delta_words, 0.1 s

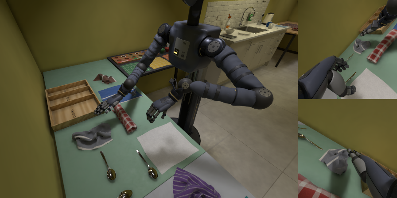R -223 655 681, -14 95 -28, -82 -27 -51, 31, tips 56 104 74, 27 145 95, 5 154 102, -18 145 97, -40 123 85. L 49 544 548, -14 99 -9, 94 16 29, 60, tips 15 -10 124, 21 -84 126, 4 -84 125, -12 -84 121, -27 -87 109. Base. Camera 732, 1 61 79, 100 -2 0

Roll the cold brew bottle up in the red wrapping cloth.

R right 19 up 11 away 13 tipnear 1 ccw 1 tipright 9 close 1t501500500i500500501m500499500r500500500l500500500 L right 0 open 1t500500500i500500500m500500500r500500500l500500500 B500500500
